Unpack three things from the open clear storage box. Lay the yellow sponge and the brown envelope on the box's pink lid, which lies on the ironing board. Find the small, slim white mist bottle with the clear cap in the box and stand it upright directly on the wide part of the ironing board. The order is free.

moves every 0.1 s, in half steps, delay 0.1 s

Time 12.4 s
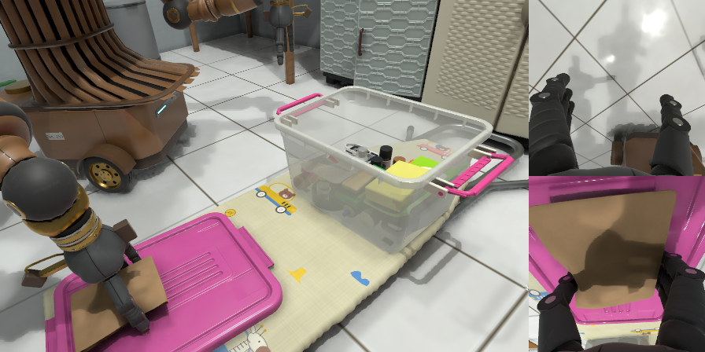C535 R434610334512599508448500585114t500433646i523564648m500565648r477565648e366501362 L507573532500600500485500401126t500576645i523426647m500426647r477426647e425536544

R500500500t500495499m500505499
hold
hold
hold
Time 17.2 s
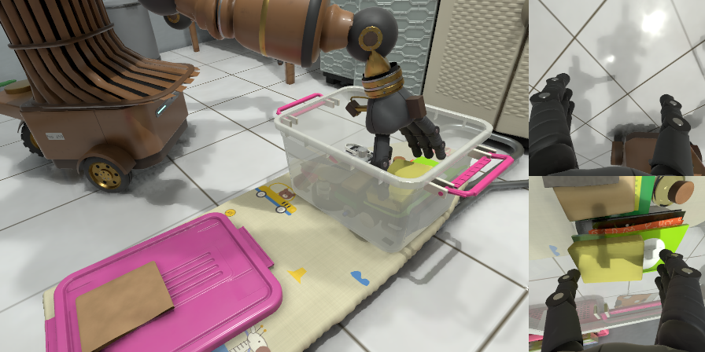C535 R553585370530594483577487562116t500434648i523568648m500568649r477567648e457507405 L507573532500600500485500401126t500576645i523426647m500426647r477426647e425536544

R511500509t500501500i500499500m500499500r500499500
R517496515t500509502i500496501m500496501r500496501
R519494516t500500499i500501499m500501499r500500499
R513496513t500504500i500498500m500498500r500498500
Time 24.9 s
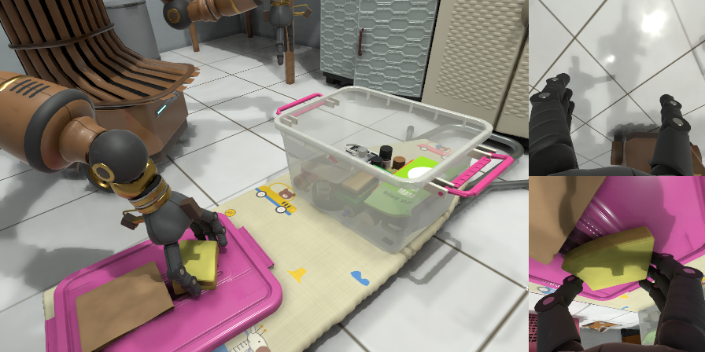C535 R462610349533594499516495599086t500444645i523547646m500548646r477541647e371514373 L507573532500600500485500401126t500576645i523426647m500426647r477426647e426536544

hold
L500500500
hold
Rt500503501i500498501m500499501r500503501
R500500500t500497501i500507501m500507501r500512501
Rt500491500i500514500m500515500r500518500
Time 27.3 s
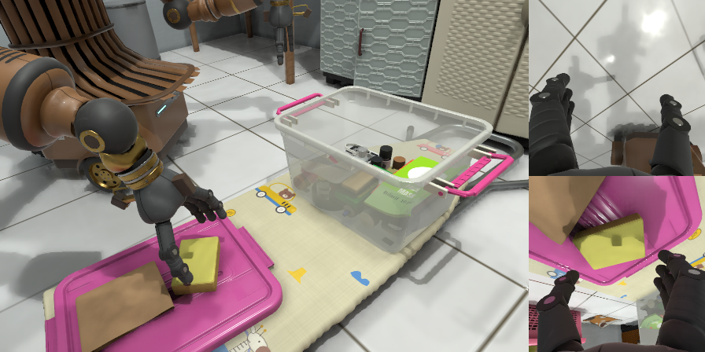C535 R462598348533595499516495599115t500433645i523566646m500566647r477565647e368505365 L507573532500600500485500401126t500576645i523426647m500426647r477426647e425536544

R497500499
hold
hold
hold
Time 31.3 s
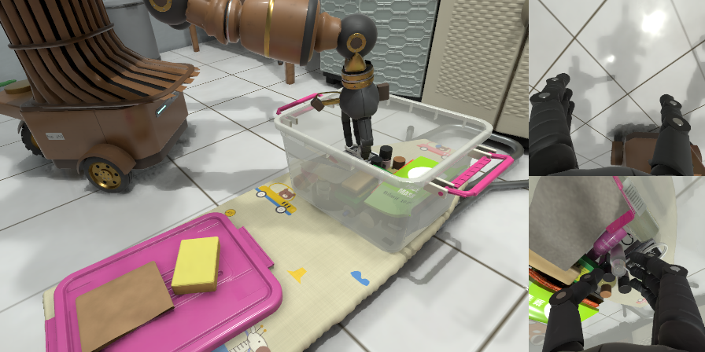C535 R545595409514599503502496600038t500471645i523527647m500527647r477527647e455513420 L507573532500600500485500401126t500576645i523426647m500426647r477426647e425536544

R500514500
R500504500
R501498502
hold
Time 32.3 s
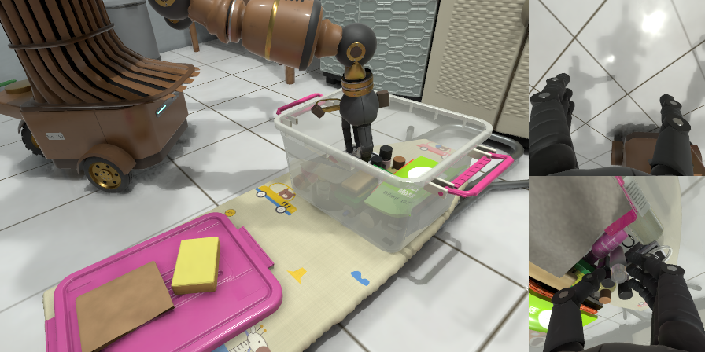C535 R545597410514599503501496600028t500476645i523522647m500522647r477521647e457511420 L507573532500600500485500401126t500576645i523426647m500426647r477426647e425536544

Rt500507498i500497499m500497499r500497499
Rt500510496i500496498m500494498r500496498
Rt500512495i500494498m500492497r500494498
Rt500511496m500490497
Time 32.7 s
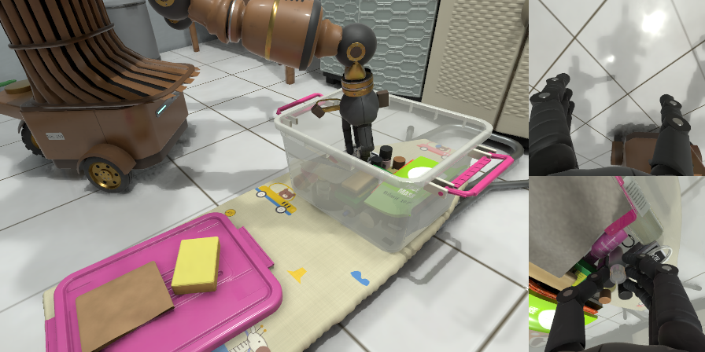C535 R545597410514599503501496600019t500482644i523516646m500519647r477515646e457511420 L507573532500600500485500401126t500576645i523426647m500426647r477426647e425536544

Rt500509497i500497499m500488496r500497499
hold
Rt500507498m500487496
R500500500i500499500r500499500 L500500500
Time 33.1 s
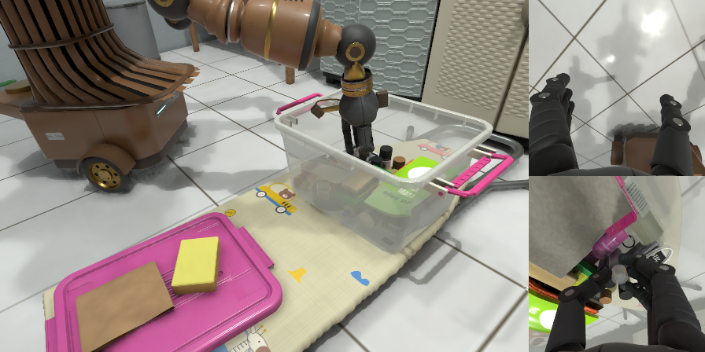C535 R545597409514599503502496600018t500485644i523511644m500520647r477511644e457511420 L507573532500600500485500401126t500576645i523426647m500426647r477426647e425536544

R501498502t500508497
R501490502
R500478500
R498460497 L501498502
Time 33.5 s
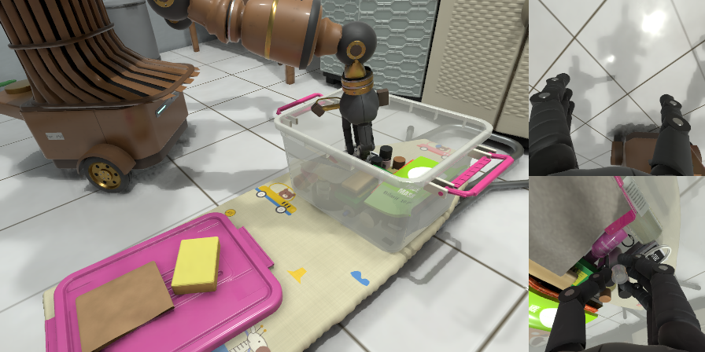C535 R545596410514599503501496600018t500485644i523510644m500520647r477510644e456511420 L507573532500600500485500401126t500576645i523426647m500426647r477426647e425536544

R497440495
R495424493 L499500498
R495410493 L499500498
R495400493
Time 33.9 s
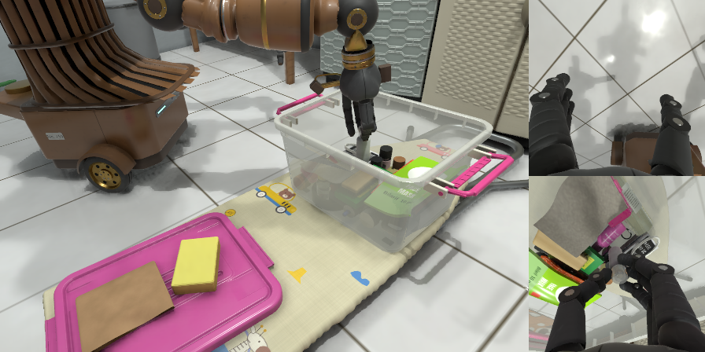C535 R544582409514599503501496600018t500485644i523510644m500520647r477510644e452516420 L507573532500600500485500401126t500576645i523426647m500426647r477426647e426536544

R497396495
R492400488
R485402479
R474414462i500499500m500486496r500499500
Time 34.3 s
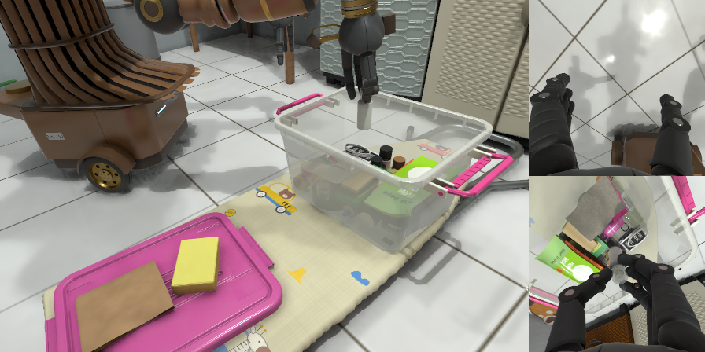C535 R542559407515599503501496600018t500485644i523510644m500520647r477510644e451517419 L507573532500600500485500401126t500576645i523426647m500426647r477426647e425536544

R460434445501500502500
R449460429
R443482420503500501500
R441494417
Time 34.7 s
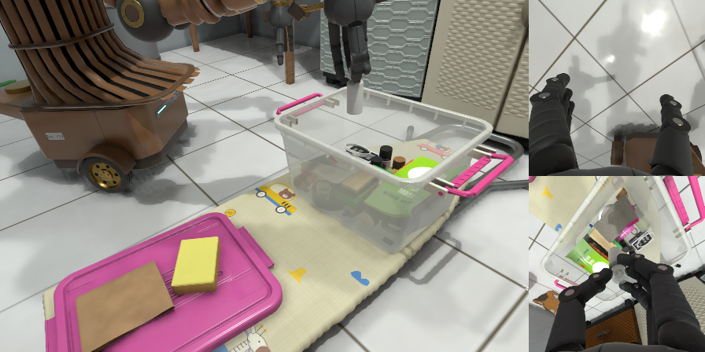C535 R533547393514599504501496600017t500485644i523509644m500520647r477509644e446518409 L507573532500600500485500401126t500576645i523426647m500426647r477426647e425536544

R439498415503500501500
R439500415
R441506417503500501500
R443524425
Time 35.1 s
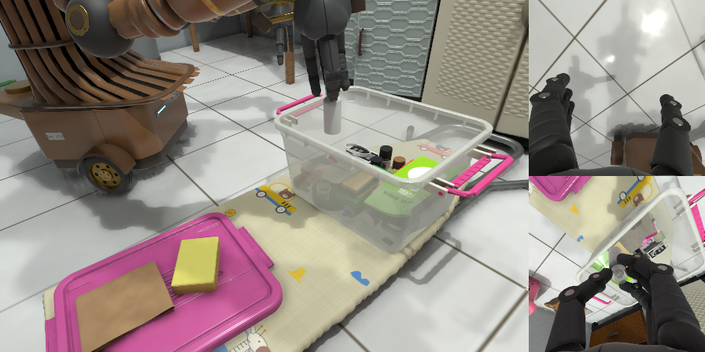C535 R519547375515599505501494600017t500485644i523509644m500520647r477509644e434518390 L507573532500600500485500401126t500576645i523426647m500426647r477426647e426536544

R452548434503500501500
R462572448t500508498m500485495
R471586462
R477592470
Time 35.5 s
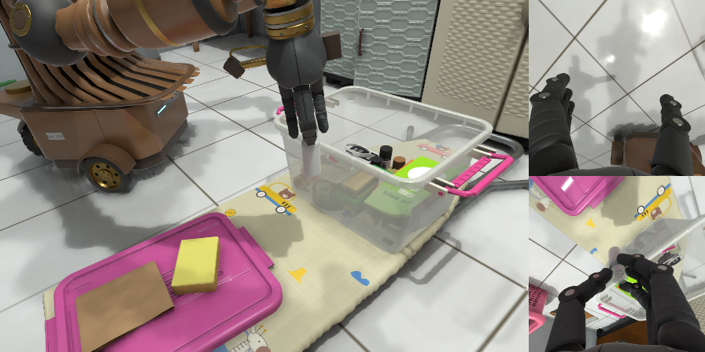C535 R510560361514599507501492600017t500485644i523509644m500520647r477509644e421517378 L507573532500600500485500401126t500576645i523426647m500426647r477426647e426536544

R481594472500500500500
R482596478502500499500
R486596483t500508497
R492588491t500507497m500486495
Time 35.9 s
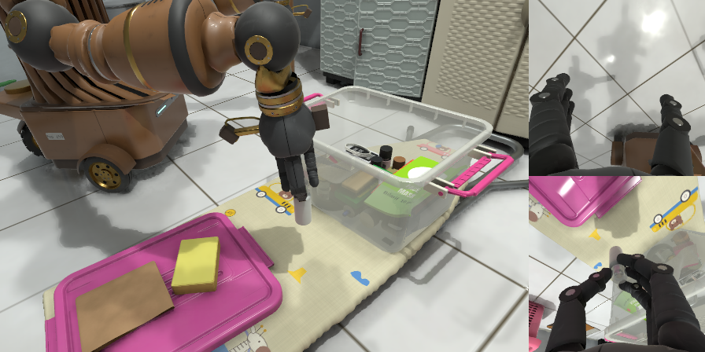C535 R506581356514599509501491600017t500484645i523509644m500520647r477509644e417519379 L507573532500600500485500401126t500576645i523426647m500426647r477426647e425536544

R498574497
R500556500t500507498
R501540502r500500501
R501524502
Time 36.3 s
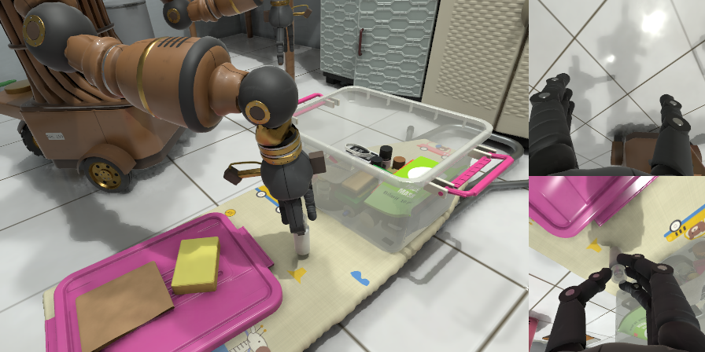C535 R505597355514599509501491600018t500484645i523509644m500519647r477509644e420521384 L507573532500600500485500401126t500576645i523426647m500426647r477426647e426536544

hold
R500500500m500488496
Rt500507498i500501501m500489497
Rt500506498r500501500
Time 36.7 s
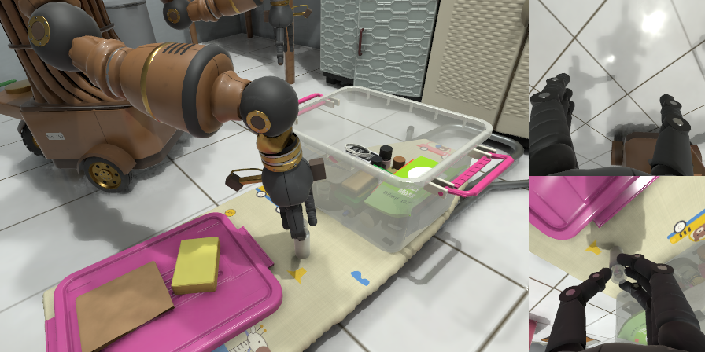C535 R505599355515599508501492600018t500484645i523510645m500519647r477509645e421521385 L507573532500600500485500401126t500576645i523426647m500426647r477426647e426536544

Rt500503499m500495498
Rt500499500i500499499m500499500r500499500
Rt500498500i500501499m500501500r500501500
Rt500497500i500502499m500502500r500503500
Rt500496500i500505500m500503500r500505500
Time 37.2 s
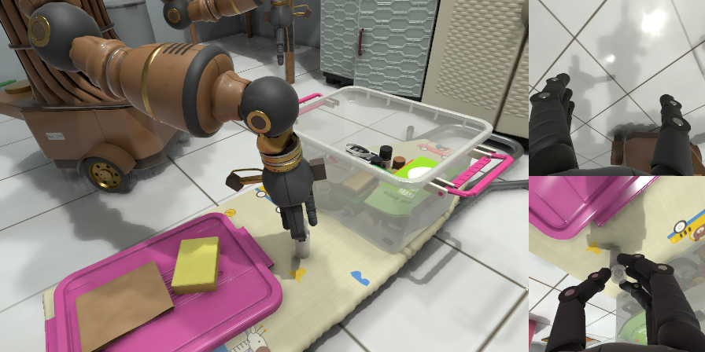C535 R505599355514599508501492600021t500482645i523510644m500521648r477510645e421521385 L507573532500600500485500401126t500576645i523426647m500426647r477426647e426536544

R500500500t500492500i500510501m500508499r500511501
Rt500485500i500518502m500514499r500518501
R504498502t500486499i500518502m500511499r500518501
Rm500506499
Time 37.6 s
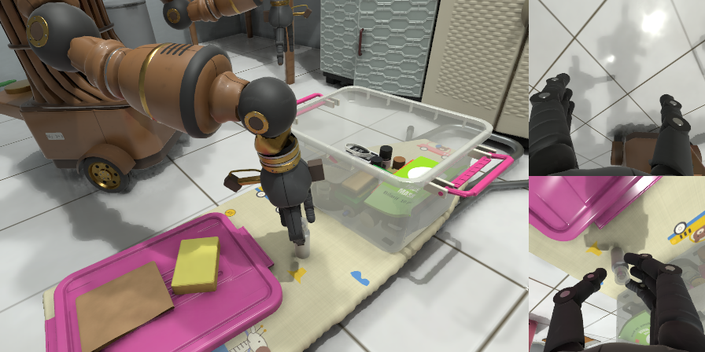C535 R505599355514599508501492600039t500473646i523522646m500530647r477523646e420521385 L507573532500600500485500401126t500576645i523426647m500426647r477426647e425536544

Rm500501500r500507500
Ri500503500
Rt500499500i500502500r500502500
R496490498
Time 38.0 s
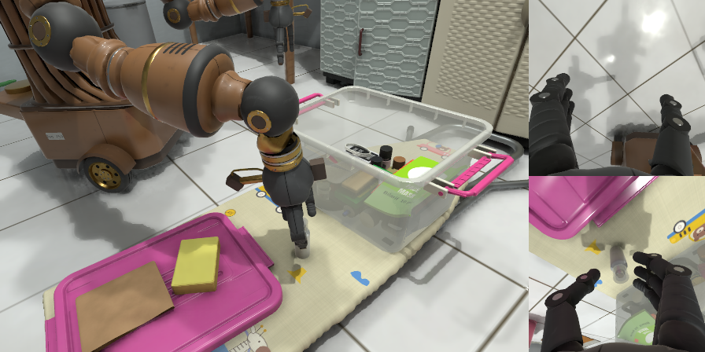C535 R506599355514599508501492600050t500466645i523532646m500533647r477532646e421521385 L508573532500600500485500401126t500576645i523426647m500426647r477426647e426536544

R496476498
R496458498
R495438496
R490420492
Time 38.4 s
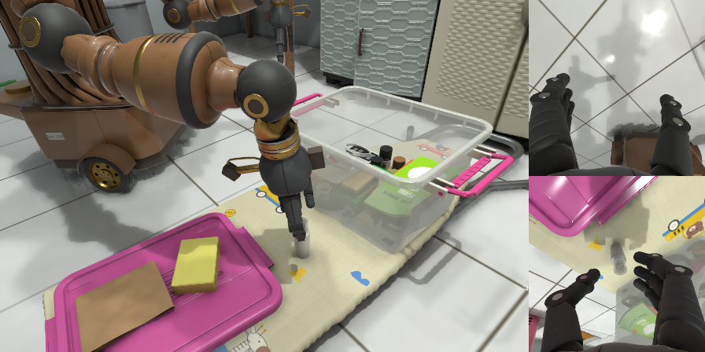C535 R505592355515599508501492600050t500465645i523533646m500533647r477533646e419521383 L507573532500600500485500401126t500576645i523426647m500426647r477426647e426536544

R483408490
R479414490
R482428491
R487454492
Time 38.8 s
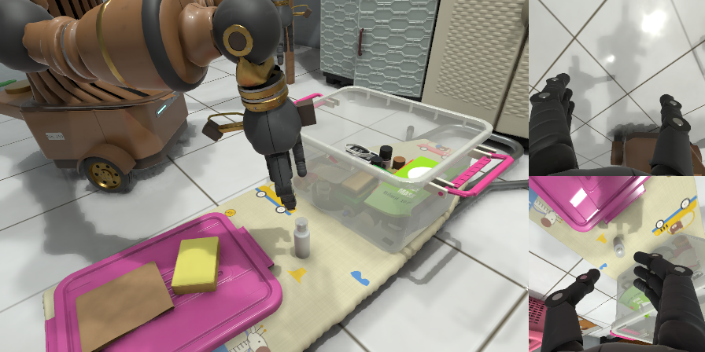C535 R501573353515599508501492600050t500465645i523533646m500533647r477533646e411517375 L507573532500600500485500401126t500576645i523426647m500426647r477426647e425536544

R495480496
R499496498501500502500
R500500500
hold
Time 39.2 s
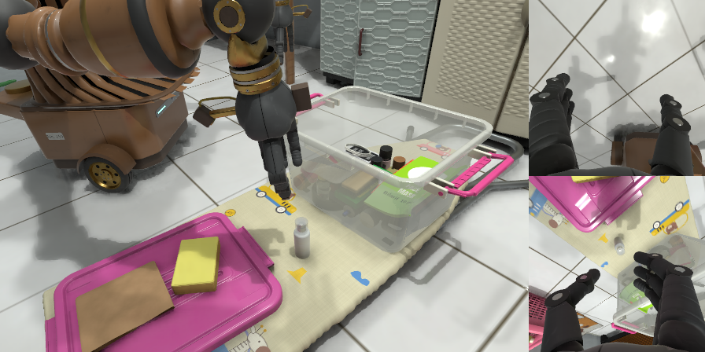C535 R500569352514599508501492600050t500465645i523533646m500533647r477533646e409515372 L507573532500600500485500401126t500576645i523426647m500426647r477426647e425536544

hold
hold
hold
hold
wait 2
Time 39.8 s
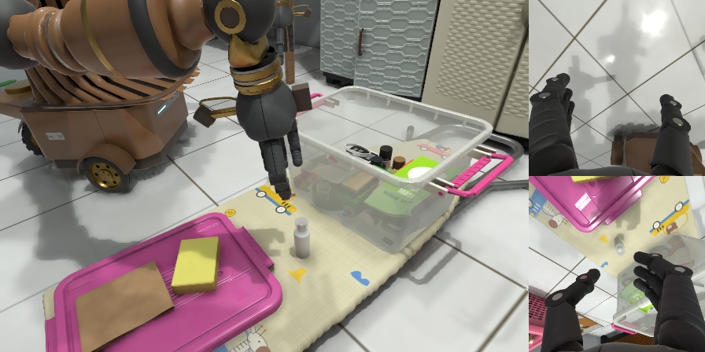C535 R500569352514599508501491600050t500465645i523533646m500533647r477533646e410515372 L507573532500600500485500401126t500576645i523426647m500426647r477426647e426536544

hold
hold
hold
hold
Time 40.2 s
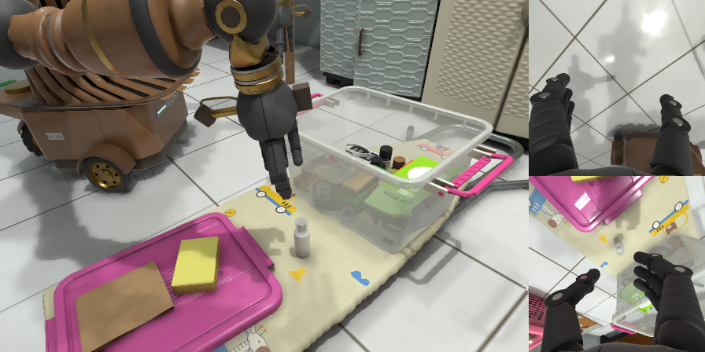C535 R500569352514599508501491600050t500465645i523533646m500533647r477533646e410515372 L507573532500600500485500401126t500576645i523426647m500426647r477426647e425536544

hold
hold
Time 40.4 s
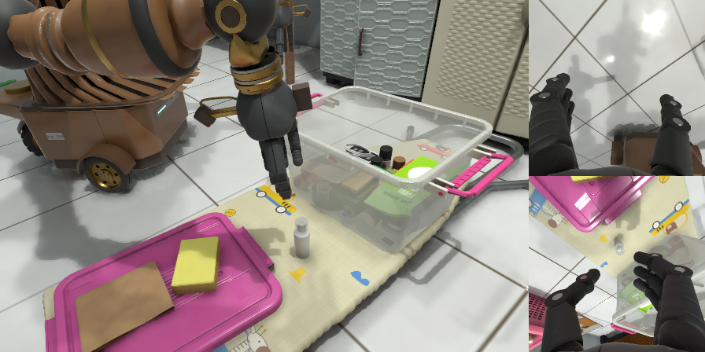C535 R500569352514599508501491600050t500465645i523533646m500533647r477533646e410515372 L507573532500600500485500401126t500576645i523426647m500426647r477426647e425536544

hold
R500500500 L500500500
hold
hold
hold
hold
hold
hold
hold
hold
hold
hold
hold
hold
hold
R500498500
hold
L500498500
L500498500
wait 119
done
